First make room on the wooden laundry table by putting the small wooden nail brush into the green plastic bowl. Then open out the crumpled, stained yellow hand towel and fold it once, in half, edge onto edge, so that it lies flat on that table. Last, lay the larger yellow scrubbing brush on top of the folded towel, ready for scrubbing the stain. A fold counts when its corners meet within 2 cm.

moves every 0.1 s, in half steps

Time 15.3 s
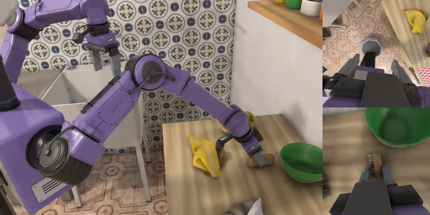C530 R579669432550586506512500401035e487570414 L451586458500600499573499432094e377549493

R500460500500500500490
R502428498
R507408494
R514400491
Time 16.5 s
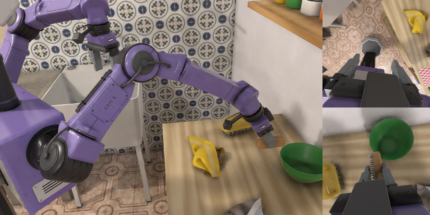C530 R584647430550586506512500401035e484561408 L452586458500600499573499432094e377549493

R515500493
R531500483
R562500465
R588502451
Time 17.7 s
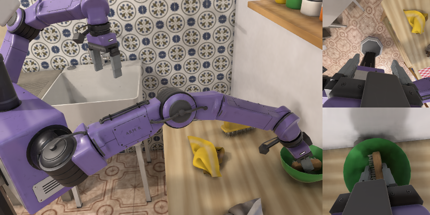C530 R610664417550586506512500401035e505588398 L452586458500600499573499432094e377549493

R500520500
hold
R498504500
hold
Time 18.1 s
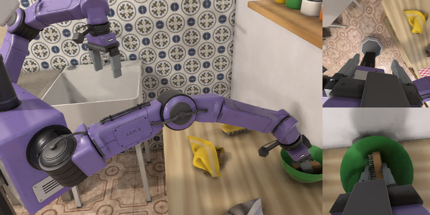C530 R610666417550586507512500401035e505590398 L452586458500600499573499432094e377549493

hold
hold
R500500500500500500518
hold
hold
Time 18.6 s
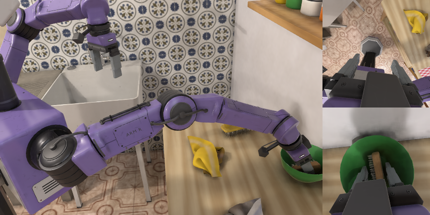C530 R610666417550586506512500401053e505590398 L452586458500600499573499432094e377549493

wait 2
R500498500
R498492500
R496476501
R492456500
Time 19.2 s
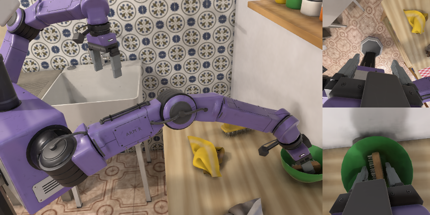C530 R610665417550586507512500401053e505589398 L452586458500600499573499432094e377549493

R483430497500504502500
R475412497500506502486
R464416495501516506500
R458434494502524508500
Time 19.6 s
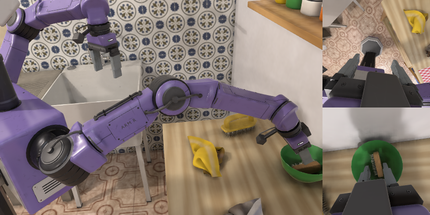C530 R606652416549587505508501400039e502579398 L452586458500600499573499432094e377549493

R452462496504534511500e464458534
R449482498505542513500e467472539
R447496499507546513500e470482543
R445502499507548515500e471486537
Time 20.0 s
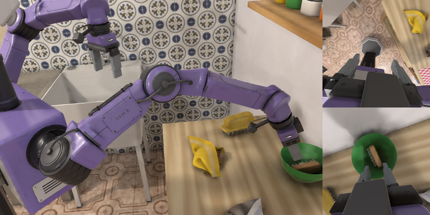C530 R598649416544590498487504401039e496573404 L452586458500600499573499432094e377549493

R444504497507548515500e474488532
R442504498505548515500e475490530
R443504499505548515500
R441504502505548515500
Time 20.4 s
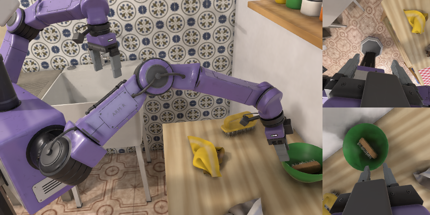C530 R589650416535593491461505408039e492571408 L452586458500600499573499432094e377549493

R441504502507548515500
R441504502507548515500
R443504501507548515500
R443504501505548515500
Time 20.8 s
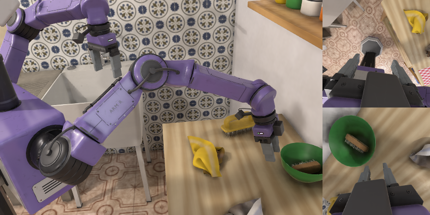C530 R580651416525596487439505421039e489570412 L452586458500600499573499432094e377549493

R444504503505548515500
R442504504505548515500
R442504504507548515500
R440502504507548515500
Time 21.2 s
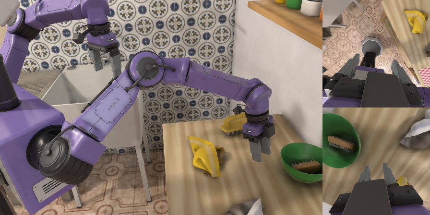C530 R572651416515598484422502437039e487568413 L452586458500600499573499432094e377549493

R440502504507546515500
R440502506507546515500
R442502504507546515500
R442502506507548515500
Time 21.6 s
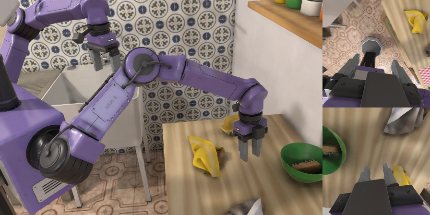C530 R562652417503599486408497461039e484566414 L452586458500600499573499432094e377549493

R442502504507548515500
R442502506507548515500
R440506506505546515500
R438510507505542515500
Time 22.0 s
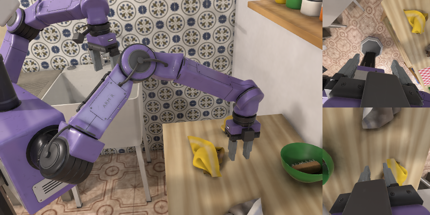C530 R553652418492599491401491486039e482564414 L452586458500600499573499432094e377549493

R434526507504536511500
R434540505504526509500
R440548506503516505500e477498519
R452544504
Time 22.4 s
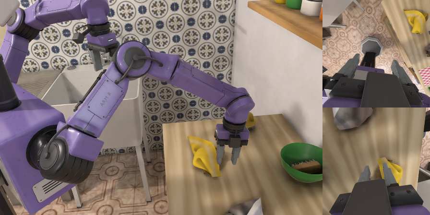C530 R543658419487599494401487500039e479562415 L452586458500600499573499432094e377549493

R470532502
hold
hold
hold
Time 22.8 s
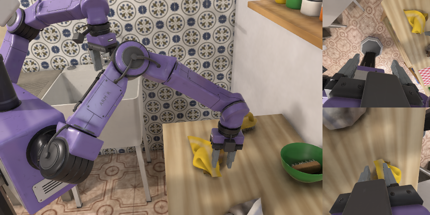C530 R540661419486599494401486500039e477562417 L452586458500600499573499432094e377549493

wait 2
R498510500500498500500
R498520500500494500500
R496536501500492500500
R496546501500490500500
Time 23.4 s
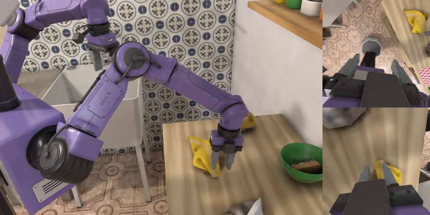C530 R540663420486599494401486498039e478563417 L452586458500600499573499432094e377549493

R498548498500490500500
R500544498
R500534500
R500524500
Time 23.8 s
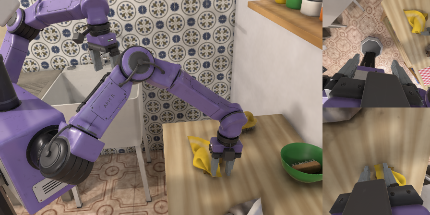C530 R540670419486599494401486494039e480567418 L452586458500600499573499432094e377549493

hold
R500506500500500500486
R498508500
R496508499500500500482
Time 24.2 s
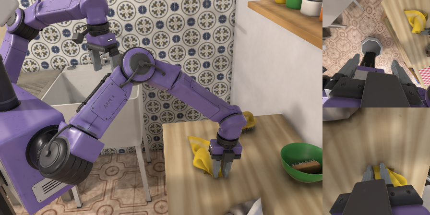C530 R540672419487599494401486494024e481567418 L451586458500600499573499432094e377549493

R494508499
R491506498500500500495
R489508498498500502495
hold
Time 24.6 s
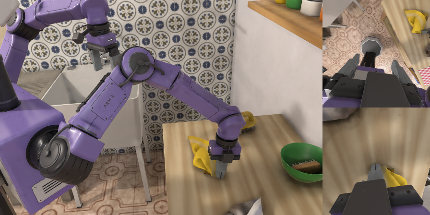C530 R539672419487599494401487494002e480567418 L452586458500600499573499432094e377549493

hold
R492506500
R492504500
R490498500
R490480500
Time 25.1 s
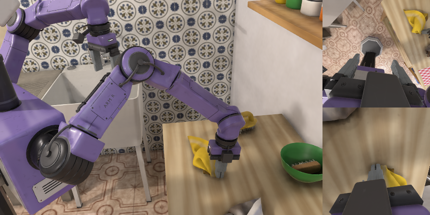C530 R539672419487599494401487494002e480567419 L452587458500600499573499432094e377549493

R492462500
R498460500
hold
hold
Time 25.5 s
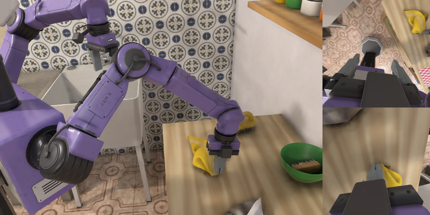C530 R538667419486599493401486494002e478564418 L451586458500600499573499432094e377549493

R500498500
hold
hold
R498482502500496498500
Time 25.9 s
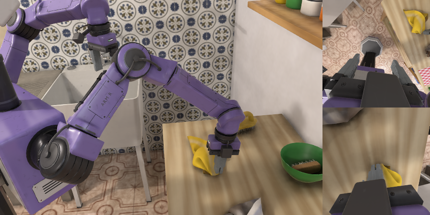C530 R538667419486599493401486494002e478564418 L452586458500600499573499432094e377549493

R501464504502492498500
R502432508502484498500
R502404510501478496500e459458490
R500380512501474496500e450452486
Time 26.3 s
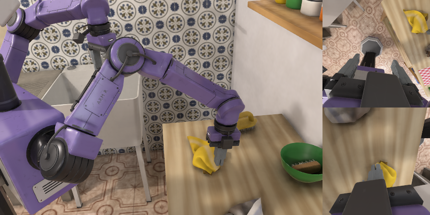C530 R538657421489599493402488486002e475560417 L452586458500600499573499432094e377549493

R500366512501470496500e447448482
R501358514501468496500e450448476
R501356516501468496500e453452471
R504356520501466494500e459458470
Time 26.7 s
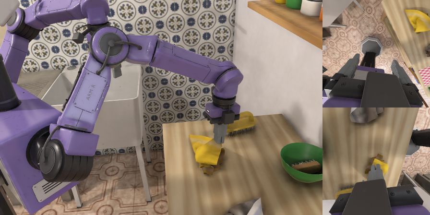C530 R539635423493599492405491469002e467552414 L452586458500600499573499432094e377549493

R505358524503464493500e465464470
R504358532503460493500
R504360538503458493500
R503360542503456493500
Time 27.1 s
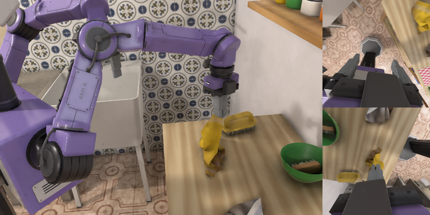C530 R539613428498600493414495450002e461546409 L452586458500600499573499432094e377549493

R501362545503454493500
R501366545503456493500
R500374541503458493500
R501396533501466494495
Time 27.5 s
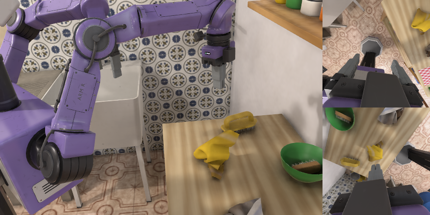C530 R540592434504600494428499431001e461544405 L452586458500600499573499432094e377549493

R500424522501474496500
R501456514
R501480506
hold
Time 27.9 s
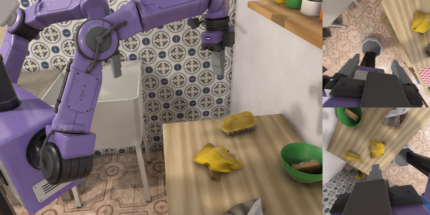C530 R540585437506600495434500425000e462544403 L452586458500600499573499432094e377549493

hold
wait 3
R504516499500500500539
R510536498498500502500
R520570496496500503500
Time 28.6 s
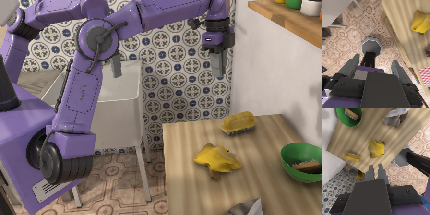C530 R540586436506600495434500425030e463544404 L452586458500600499573499432094e377549493

R529600494495500505500
R537628490495500505500e531530530
R543644491495500507500
R543654491493500507500
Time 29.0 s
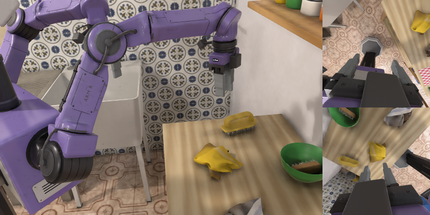C530 R545604435502600492434496425039e467548407 L452586458500600499573499432094e377549493

R543658491493500506500
R541660490493500506500
R543660489495500505500
R543656489495500505500
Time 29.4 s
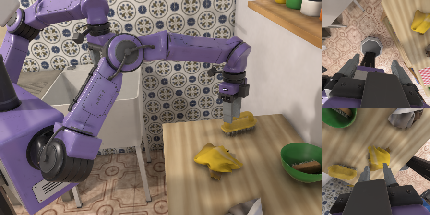C530 R552628434498599489434490425039e476557412 L452586458500600499573499432094e377549493

R543652489495500505500
R541644490
R536632488496500503500
R529606490
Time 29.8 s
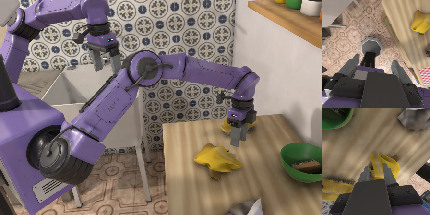C530 R558651432495599486435486426039e486569414 L452586458500600499573499432094e377549493

R521576492
R511544496
hold
hold
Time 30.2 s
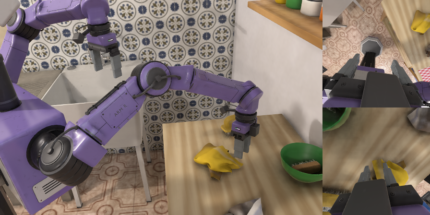C530 R561661431495599485435486426039e490575415 L452586458500600499573499432094e377549493

hold
hold
R500510500
R500520500500498500500
R498536500e502520512
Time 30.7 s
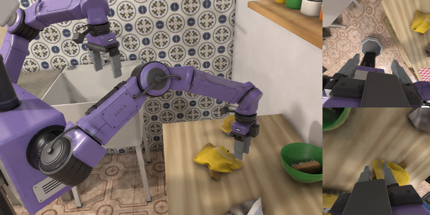C530 R561662431495599486435486426039e490576415 L452586458500600499573499432094e377549493

R498548500500496500500
R498552500
R498548502
R498536502
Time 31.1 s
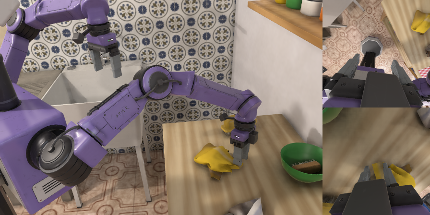C530 R561669431495599485436486425039e491580417 L452586458500600499573499432094e377549493

R498524502
hold
R498510500500500500486
R498510498
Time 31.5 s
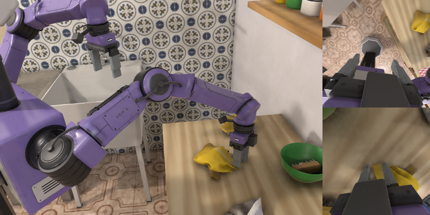C530 R561672432496599486436487424026e491581417 L451586458500600499573499432094e377549493

R497508496500500502484
R494510493
R492508491498500500495
R492510489498500500494
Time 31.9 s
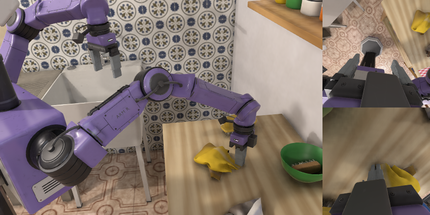C530 R560672432496599487436487424003e491580417 L451586458500600499573499432094e377549493

hold
R494508493
hold
R497506495
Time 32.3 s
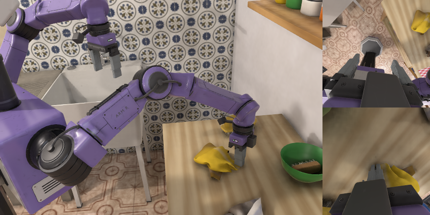C530 R560672431496599487436487424003e491580417 L451586458500600499573499432094e377549493

R497500495
R499482496
R499464496
R502462498
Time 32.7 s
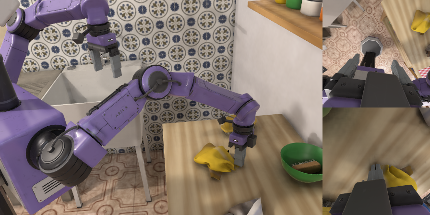C530 R560670430496599486436487425002e490579417 L452586458500600499573499432094e377549493

hold
hold
hold
hold
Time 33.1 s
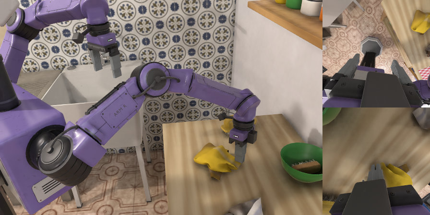C530 R560667430496599486436487425002e490577416 L452586458500600499573499432094e377549493

L500500500
hold
R498496500
R498484500
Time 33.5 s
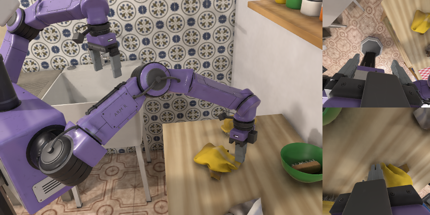C530 R560667430496599486436486425002e490577416 L452586458500600499573499432094e377549493

R496468503
R496442503502500500500
R495422503502500498500
R491404504504500497500
